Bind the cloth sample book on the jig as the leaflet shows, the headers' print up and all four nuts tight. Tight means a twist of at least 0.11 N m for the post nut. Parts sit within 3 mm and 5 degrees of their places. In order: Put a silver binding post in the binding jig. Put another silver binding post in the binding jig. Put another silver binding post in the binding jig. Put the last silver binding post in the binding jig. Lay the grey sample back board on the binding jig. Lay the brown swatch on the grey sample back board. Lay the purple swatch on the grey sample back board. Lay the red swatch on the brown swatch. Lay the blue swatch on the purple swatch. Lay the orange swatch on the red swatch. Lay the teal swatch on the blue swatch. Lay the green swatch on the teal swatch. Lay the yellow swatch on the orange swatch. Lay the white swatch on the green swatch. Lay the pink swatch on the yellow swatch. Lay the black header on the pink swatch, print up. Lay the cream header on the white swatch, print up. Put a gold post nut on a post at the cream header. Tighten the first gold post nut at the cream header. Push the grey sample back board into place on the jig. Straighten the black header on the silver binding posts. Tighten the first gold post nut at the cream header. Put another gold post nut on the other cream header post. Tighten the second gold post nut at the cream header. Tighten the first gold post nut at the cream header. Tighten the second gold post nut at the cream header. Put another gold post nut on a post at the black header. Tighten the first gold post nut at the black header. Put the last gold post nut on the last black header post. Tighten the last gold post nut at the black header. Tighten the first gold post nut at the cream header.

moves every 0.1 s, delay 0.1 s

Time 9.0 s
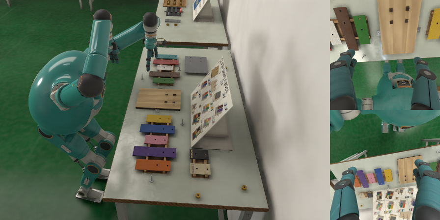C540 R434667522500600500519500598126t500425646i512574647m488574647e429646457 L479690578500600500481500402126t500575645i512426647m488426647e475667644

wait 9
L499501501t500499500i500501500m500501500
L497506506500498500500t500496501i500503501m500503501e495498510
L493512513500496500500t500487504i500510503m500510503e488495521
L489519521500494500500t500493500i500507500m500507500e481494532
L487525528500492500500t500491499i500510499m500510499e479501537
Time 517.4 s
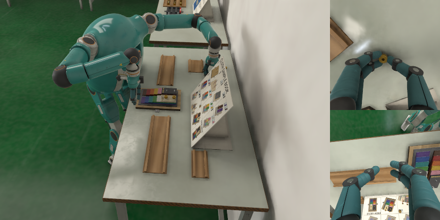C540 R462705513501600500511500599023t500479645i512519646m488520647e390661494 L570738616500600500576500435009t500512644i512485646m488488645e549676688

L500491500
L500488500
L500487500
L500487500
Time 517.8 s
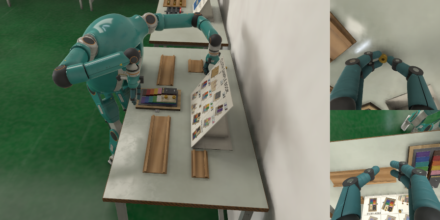C540 R462705513501600500511500599023t500479645i512519646m488520647e390661494 L570734616500600500576500435009t500512644i512484646m488488645e549675688

L500492500
hold
hold
L489490497500493500500
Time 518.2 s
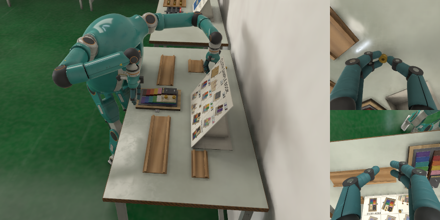C540 R462705513501600500511500599023t500479645i512519646m488520647e390661494 L570731616500600500576500435009t500512644i512484646m488488645e549674688

L476480494500485500500
L470479492500482499500
L468484490500482500500
L467487489500483501500
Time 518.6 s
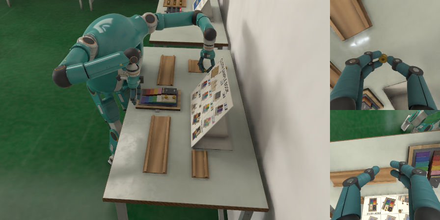C540 R462705513501600500511500599023t500479645i512519646m488520647e390661494 L559724613501600500588499452009t500512644i512485646m488488645e549671687

L466490488501482501500
L466492487501482500500
L466494485500482500500
L468496483500482501500
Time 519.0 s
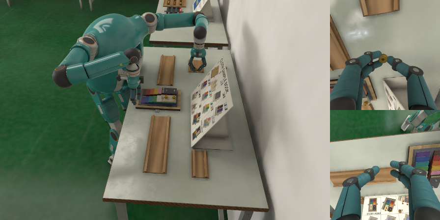C540 R462705513501600500511500599023t500479645i512519646m488520647e390661494 L544719607501600500597499477009t500512644i512485646m488488645e551671682

L469498481500482501500
L470499478500483500500
L471499475500483500500
L474500474500482501500
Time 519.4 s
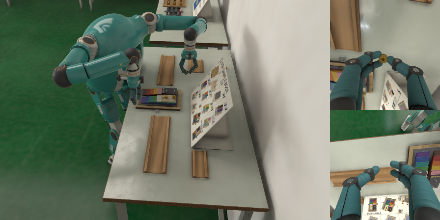C540 R462705513501600500511500599023t500479645i512519646m488520647e390661494 L530718599501600500600499504009t500512644i512485646m488488645e552674670

L477501472499482501500e500496465
L478502470500482500500e498490464
L480503469500482500500e495495463
L482503467499482500500t500494498i500508497
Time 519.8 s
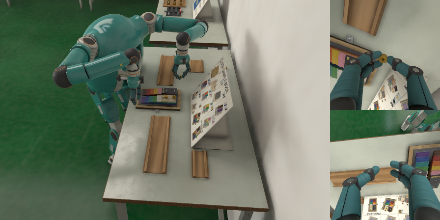C540 R462705513501600500511500599023t500479645i512519646m488520647e390662494 L520719586500600501595499531009t500512644i512485646m488488645e552673654

L484506468500482501500
L488507468500483500500
L491511470499484500500
L494509480499490500500
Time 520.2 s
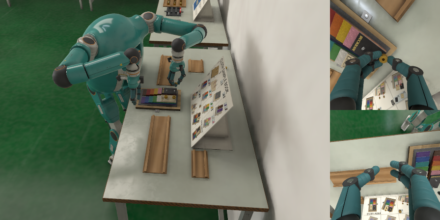C540 R462705513501600500511500599023t500479645i512519646m488520647e390661494 L514722571500600501583500555009t500513644i512485646m488488645e549674638

L498505492
hold
hold
hold
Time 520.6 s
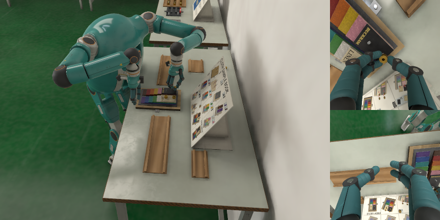C540 R462705513501600500511500599023t500479645i512519646m488520647e390661494 L513724568500600500580500560009t500513644i512485646m488488645e547676633

Lt500492497m500504499
hold
L499502500
L499504499
L499504499
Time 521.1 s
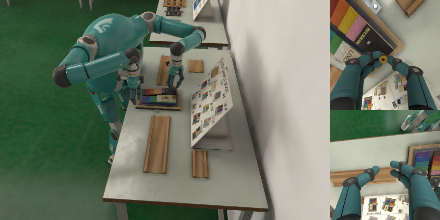C540 R462705513501600500511500599023t500479645i512519646m488520647e390661494 L513724568500600500580500560009t500512644i512485646m488488645e547676634

L499503499
hold
hold
hold
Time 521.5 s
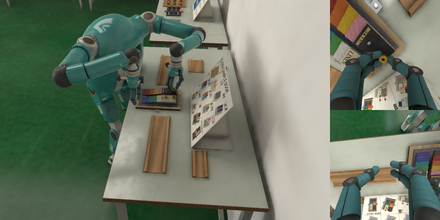C540 R462705513501600500511500599023t500479645i512519646m488520647e390661494 L512726567500600500580500560009t500512644i512485646m488488645e546677633

L500501500
L500502500
L500502500
L500502500
hold
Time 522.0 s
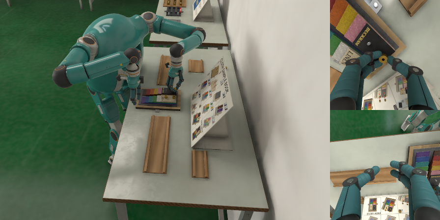C540 R462705513501600500511500599023t500479645i512519646m488520647e390661494 L512726567500600500580500560009t500512644i512485646m488488645e546677633

L500501500
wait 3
L500502500500510500500
L500502499500522500500
L500502499500535500500
